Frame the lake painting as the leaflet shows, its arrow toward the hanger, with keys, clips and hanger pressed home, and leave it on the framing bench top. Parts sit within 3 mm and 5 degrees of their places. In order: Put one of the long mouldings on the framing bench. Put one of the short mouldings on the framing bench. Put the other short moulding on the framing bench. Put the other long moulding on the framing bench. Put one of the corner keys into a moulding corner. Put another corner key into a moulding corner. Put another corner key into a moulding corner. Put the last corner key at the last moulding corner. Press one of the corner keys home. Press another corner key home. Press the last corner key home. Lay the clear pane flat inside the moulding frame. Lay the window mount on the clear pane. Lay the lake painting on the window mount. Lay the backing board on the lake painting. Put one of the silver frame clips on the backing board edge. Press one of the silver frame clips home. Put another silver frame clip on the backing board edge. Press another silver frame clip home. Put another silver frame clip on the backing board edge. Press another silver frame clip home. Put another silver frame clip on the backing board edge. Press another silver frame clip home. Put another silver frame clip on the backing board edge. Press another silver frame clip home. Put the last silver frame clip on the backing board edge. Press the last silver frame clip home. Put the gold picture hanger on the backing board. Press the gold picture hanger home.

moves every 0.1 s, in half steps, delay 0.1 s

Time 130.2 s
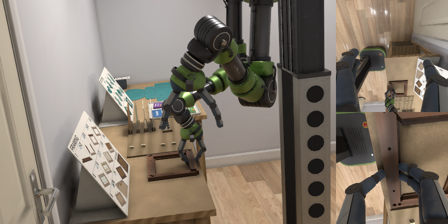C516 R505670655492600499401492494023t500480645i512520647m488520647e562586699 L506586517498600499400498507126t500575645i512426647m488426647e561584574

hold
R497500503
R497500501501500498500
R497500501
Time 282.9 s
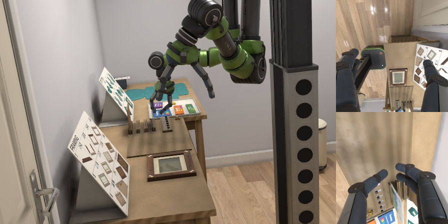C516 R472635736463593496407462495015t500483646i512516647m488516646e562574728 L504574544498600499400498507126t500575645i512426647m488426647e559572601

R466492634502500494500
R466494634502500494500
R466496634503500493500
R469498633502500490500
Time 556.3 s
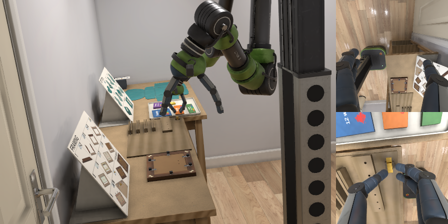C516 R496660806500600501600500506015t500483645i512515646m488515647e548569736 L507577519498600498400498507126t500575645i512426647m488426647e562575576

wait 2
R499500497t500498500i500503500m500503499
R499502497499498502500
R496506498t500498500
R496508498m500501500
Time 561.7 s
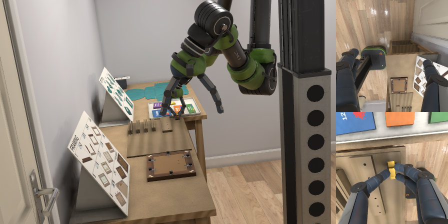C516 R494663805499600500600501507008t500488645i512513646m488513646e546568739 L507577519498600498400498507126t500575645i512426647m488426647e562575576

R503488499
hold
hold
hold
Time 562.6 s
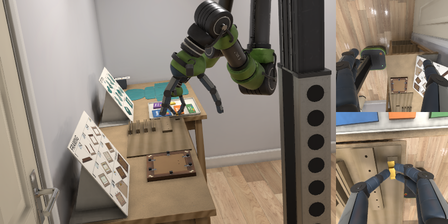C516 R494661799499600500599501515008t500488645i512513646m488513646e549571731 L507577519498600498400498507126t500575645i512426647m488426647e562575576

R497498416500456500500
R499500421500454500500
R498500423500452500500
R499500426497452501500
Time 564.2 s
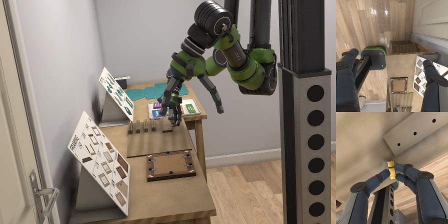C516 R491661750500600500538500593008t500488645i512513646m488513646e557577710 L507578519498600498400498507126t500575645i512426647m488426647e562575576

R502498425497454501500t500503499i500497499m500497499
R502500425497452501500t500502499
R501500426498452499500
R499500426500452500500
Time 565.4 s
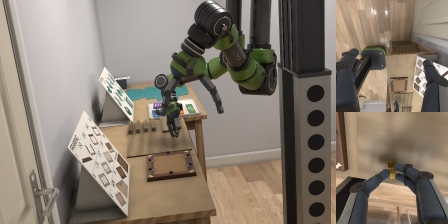C516 R491661713500600500459500591009t500487645i512513646m488513646e561577703 L507578519498600499400498507126t500575645i512426647m488426647e562575576

R506498426500454500500
R504500425498454499500
R504500425498452499500
R504500425498452499500
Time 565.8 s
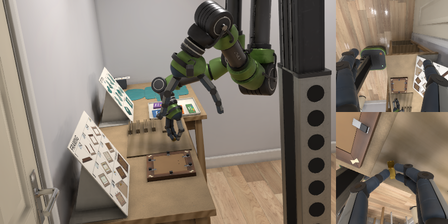C516 R491661699500600500434500575008t500487645i512513646m488513646e560577702 L507578519498600499400498507126t500575645i512426647m488426647e562575576

R504498425500452500500
R504498425499452502500
R506498426497452501500
R507500427498454499500
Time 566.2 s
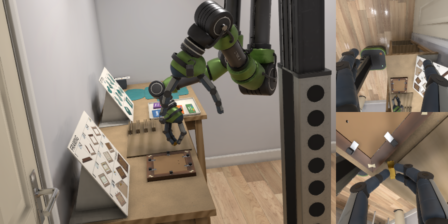C516 R491661686500600500416500554008t500487645i512513646m488513646e558577701 L507578519498600499400498507126t500575645i512426647m488426647e562575576

R507500427498454499500
R506500426500454500500
R506500426500452500500
R506500424498452499500
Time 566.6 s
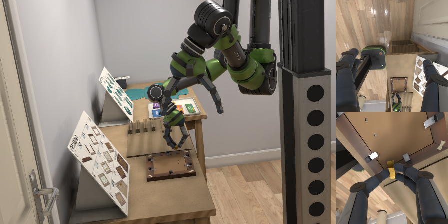C516 R492661675500600500406500533008t500487645i512513646m488513646e555577700 L507578518498600499400498507126t500575645i512426647m488426647e562575576

R506500424498454499500
R507504423497462501500
R506508426498472504500
R505512439496482505500
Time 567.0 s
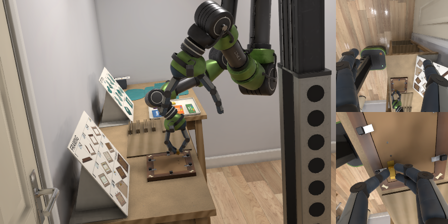C516 R492661661500600500400500506008t500487645i512513646m488513646e549576694 L507578518498600499400498507126t500575645i512426647m488426647e562575576

R505514459497490503500
hold
R501504492
hold
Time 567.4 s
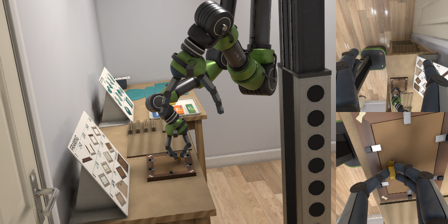C516 R493663654498600499400498499008t500487645i512513646m488513646e547575692 L507578518498600499400498507126t500575645i512426647m488426647e562575576

R502500501
hold
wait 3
R500500504
hold
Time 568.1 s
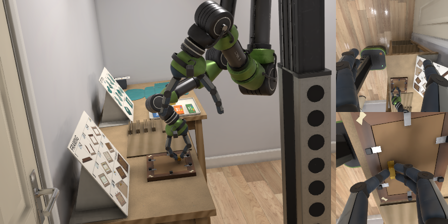C516 R493664654498600498400498499008t500487645i512513646m488513646e547575692 L507578518498600499400498507126t500575645i512426647m488426647e562575576

hold
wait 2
R502502501
R502504501
R501506503
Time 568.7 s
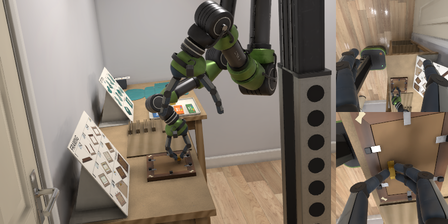C516 R492664654498600498400498500008t500487645i512513646m488513646e547575692 L507578518498600499400498507126t500575645i512426647m488426647e562575576

R499506502
R499506502502502501500
R499504502
R501504503
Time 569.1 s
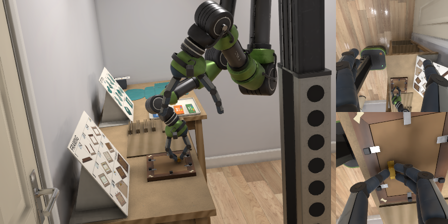C516 R492665654498600499400498500008t500487645i512513646m488513646e546575692 L507578518498600499400498507126t500575645i512426647m488426647e562575576

hold
R501502503
hold
hold
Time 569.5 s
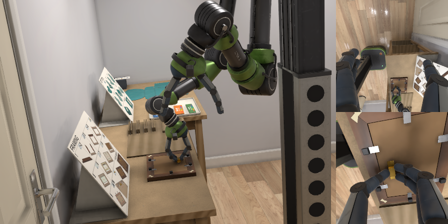C516 R492666654498600499400498500008t500487645i512513646m488513646e546575692 L507578518498600499400498507126t500575645i512426647m488426647e562575576

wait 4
R500498500
hold
R500500500
hold
hold
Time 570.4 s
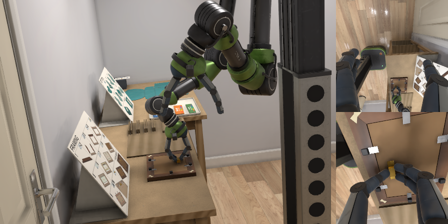C516 R492666654498600499400498500008t500487645i512513646m488513646e546575691 L507578518498600499400498507126t500575645i512426647m488426647e562575576

R501502503
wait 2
R502500501
R502502501
hold
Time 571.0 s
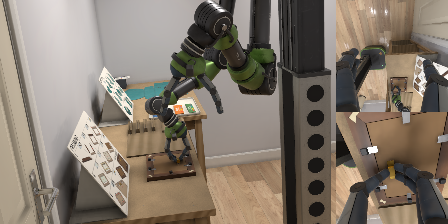C516 R492666654498600499400498500008t500487645i512513646m488513646e545575691 L507578518498600499400498507126t500575645i512426647m488426647e562575576

hold
R501500503
R501502503
hold
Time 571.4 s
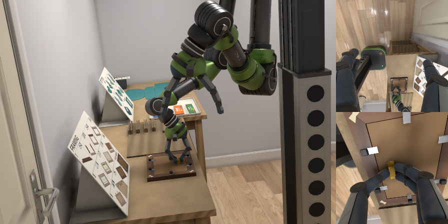C516 R492667654498600499400498500008t500487645i512513646m488513646e545574691 L507578518498600499400498507126t500575645i512426647m488426647e562575576

Rm500498500
R502502501
hold
hold
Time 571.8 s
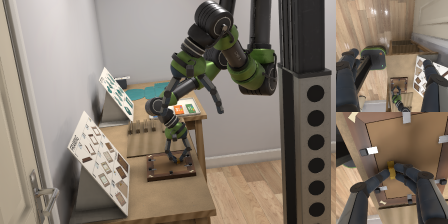C516 R492667654498600499400498500008t500487645i512512646m488514646e545574691 L507578518498600499400498507126t500575645i512426647m488426647e562575576

R501498503i500496499m500497499
hold
hold
R502500501t500503499
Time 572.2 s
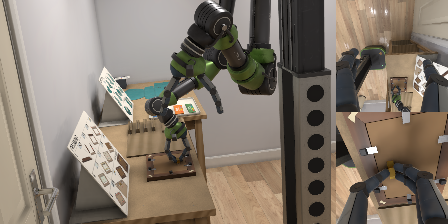C516 R491667654498600499400498500008t500487645i512512646m488513646e545574691 L507578518498600499400498507126t500575645i512426647m488426647e562575576

hold
hold
Rt500502500i500498499m500498499
hold
hold
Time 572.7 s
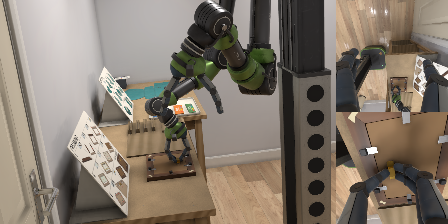C516 R492667654498600499400498500008t500487645i512512646m488513646e545574691 L507578518498600499400498507126t500575645i512426647m488426647e562575576

R501498503500502500500t500503499
hold
R504498502
hold
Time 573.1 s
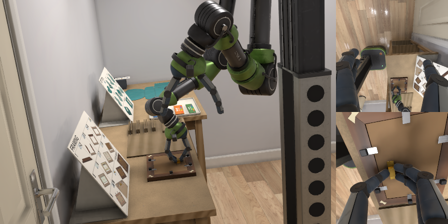C516 R491667654498600499400498501008t500487645i512512646m488513646e545574691 L507578518498600499400498507126t500575645i512426647m488426647e562575576

hold
hold
hold
hold
hold
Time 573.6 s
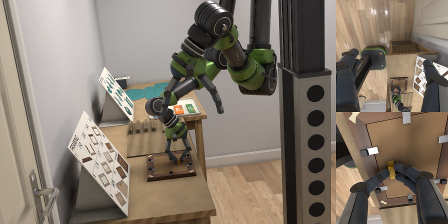C516 R492667654498600499400498501008t500487645i512512646m488513646e545574691 L507578518498600499400498507126t500575645i512426647m488426647e562575576

hold
hold
R503498503
hold
hold
R499500502
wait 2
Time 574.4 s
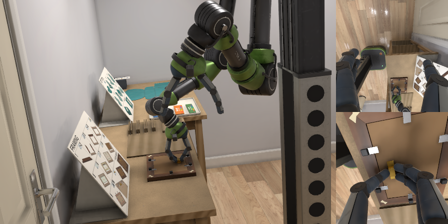C516 R492667654498600499400498501009t500487645i512512646m488513646e545575691 L507578518498600499400498507126t500575645i512426647m488426647e562575576

R499498502
hold
R500498500
hold
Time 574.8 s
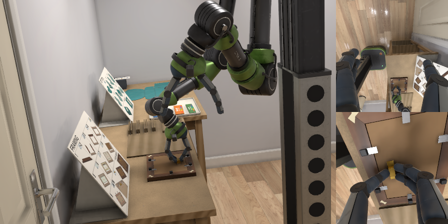C516 R491667654498600499400498501009t500487645i512512646m488513646e545574691 L507578518498600499400498507126t500575645i512426647m488426647e562575576

hold
hold
R502500501
hold
R504500502
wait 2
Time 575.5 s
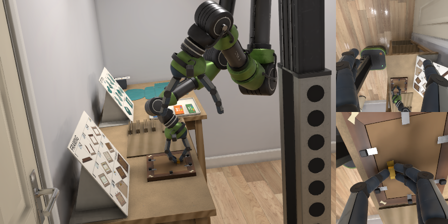C516 R491667654498600499400498501008t500487645i512512646m488513646e545574691 L507578518498600499400498507126t500575645i512426647m488426647e562575576

hold
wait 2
R501500503
hold
hold
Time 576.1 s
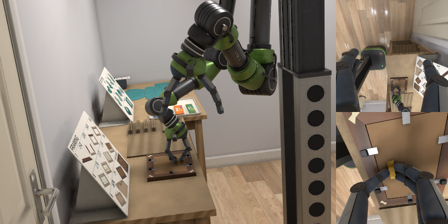C516 R492667654498600499400498501008t500487645i512512646m488513646e545574691 L507578518498600499400498507126t500575645i512426647m488426647e562575576

R501500503
hold
hold
hold
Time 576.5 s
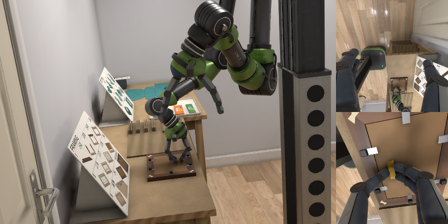C516 R492667654498600499400498501008t500487645i512512646m488513646e545574691 L507578518498600499400498507126t500575645i512426647m488426647e562575576

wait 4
R501498503
R501496503500502500500
hold
hold
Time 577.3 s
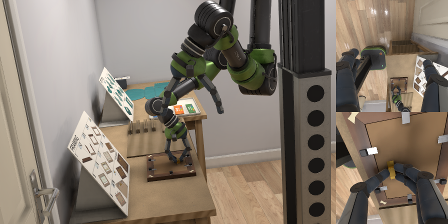C516 R491667654498600499400498502008t500487645i512512646m488513646e545574691 L507578518498600499400498507126t500575645i512426647m488426647e562575576

hold
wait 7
R504498502500504500500
hold
R505500504500504500500
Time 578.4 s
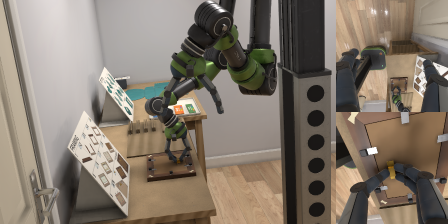C516 R492666654498600500400498503008t500487645i512512646m488513646e545574691 L507578518498600499400498507126t500575645i512426647m488426647e562575576

R503500503
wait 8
R503500503
hold
R504502502t500504499i500499500
R502502501
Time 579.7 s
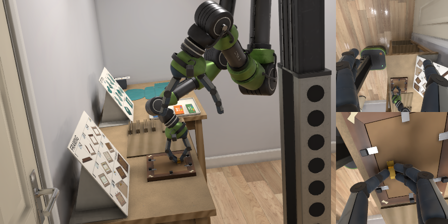C516 R492667654498600500400498504008t500487645i512512646m488513646e545575692 L507578518498600499400498507126t500575645i512426647m488426647e562575576

hold
hold
hold
R501500503
hold
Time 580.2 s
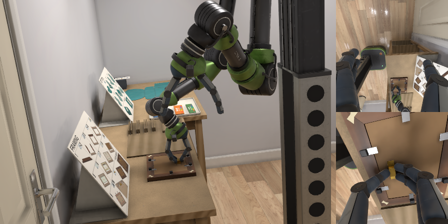C516 R492667654498600500400498504008t500488645i512513647m488514646e545575691 L507578518498600499400498507126t500575645i512426647m488426647e562575576

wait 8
R502500501
hold
hold
Ri500497499m500498500
hold
hold
hold
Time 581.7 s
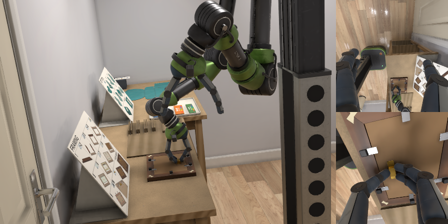C516 R492667654498600500400498504008t500488645i512513647m488514647e545574691 L507578518498600499400498507126t500575645i512426647m488426647e562575576

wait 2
Rt500502499
Rt500501500i500499500m500499500
Rt500499500i500501500m500501500
Rt500498500i500502500m500502500
Rt500497500i500503500m500503500
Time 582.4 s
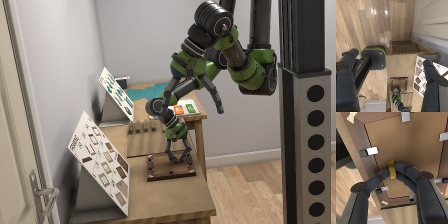C516 R492667654498600500400498504010t500487645i512514647m488515647e545574691 L507578518498600499400498507126t500575645i512426647m488426647e562575576

hold
Ri500501500m500500499
Rm500499500
hold
Rt500498500
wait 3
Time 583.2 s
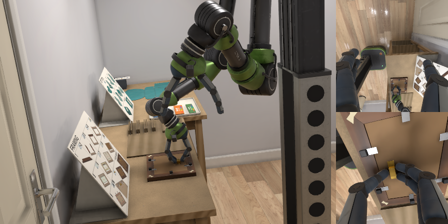C516 R492667654498600500400498504015t500484645i512516647m488516647e545575691 L507578518498600499400498507126t500575645i512426647m488426647e562575576

R501496503
R501492503t500500501
R501486503t500499501
R502482501
R502480501
R499482502
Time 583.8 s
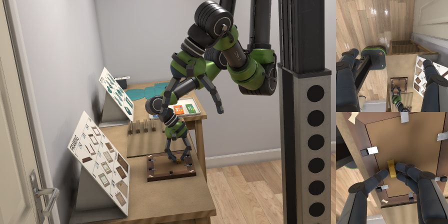C516 R492666654498600500400498504015t500483646i512516647m488516647e546575692 L507578518498600499400498507126t500575645i512426647m488426647e562575576

R495486502
R489492504
R486496503499500497500
R483498504
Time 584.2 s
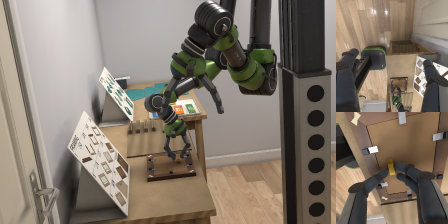C516 R491663654498600500400498504015t500483646i512516647m488516647e546575692 L507578518498600499400498507126t500575645i512426647m488426647e562575576

R484500502
R487500501
R490502502
hold
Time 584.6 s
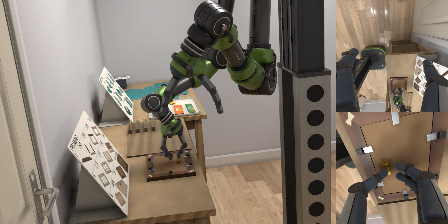C516 R488663654500600499400500504015t500483646i512516647m488516647e543574691 L507578518498600499400498507126t500575645i512426647m488426647e562575576

R497500503
hold
hold
hold
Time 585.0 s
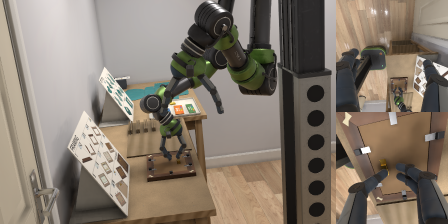C516 R487664654499600499400499504015t500483646i512516647m488516647e542574690 L507578518498600499400498507126t500575645i512426647m488426647e562575576

hold
R502500501501500498500
R503502499
R503504499
R503506499
R502506501
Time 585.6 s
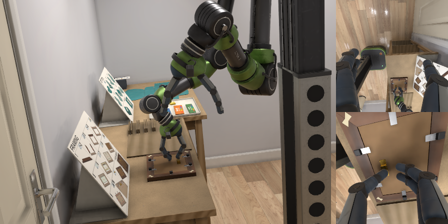C516 R487664654500600500400500504015t500483646i512516647m488516647e541573690 L507578518498600499400498507126t500575645i512426647m488426647e562575576

hold
R501504503
R501506503
R501508503
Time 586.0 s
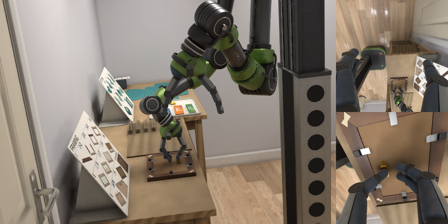C516 R487665654500600500400500504015t500483646i512516647m488516647e541573690 L507578518498600499400498507126t500575645i512426647m488426647e562575576

hold
R501508503t500500499
R499510502
R499510502
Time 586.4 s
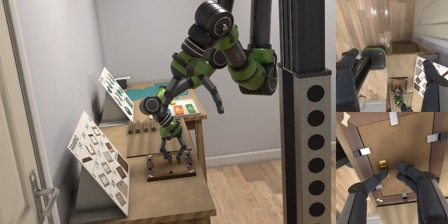C516 R487665654501600500400501504015t500484645i512516647m488516647e540573689 L507578518498600499400498507126t500575645i512426647m488426647e562575576

R499510502t500499501
R499512502
R499514502
R499516502t500500502
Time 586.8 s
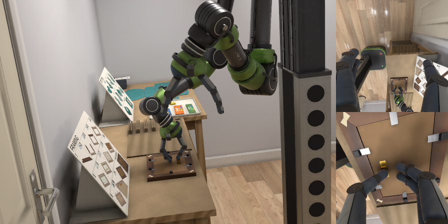C516 R487665654501600500400501504015t500483644i512516647m488516647e539573689 L507578518498600499400498507126t500575645i512426647m488426647e562575576

R501500503
Rt500499503
hold
hold
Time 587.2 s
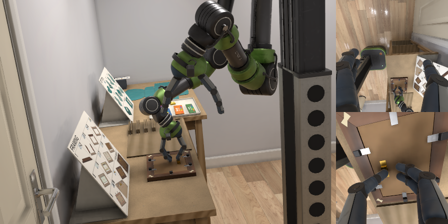C516 R487665654501600500400501504015t500484645i512516647m488516647e540573689 L507578518498600499400498507126t500575645i512426647m488426647e562575576

R502504501
hold
R502502501
R501496503t500499500
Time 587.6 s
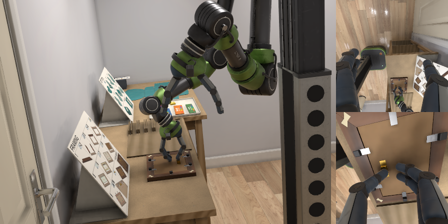C516 R487665654501600500400501504015t500484646i512516647m488516647e540573689 L507578518498600499400498507126t500575645i512426647m488426647e562575576

R501486503
R501476503
R504472502
R504480502t500500499
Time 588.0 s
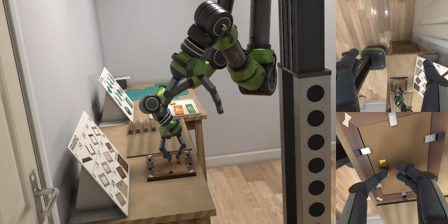C516 R487663654501600500400501504016t500483646i512516647m488516647e541573690 L507578518498600499400498507126t500575645i512426647m488426647e562575576

hold
hold
hold
hold
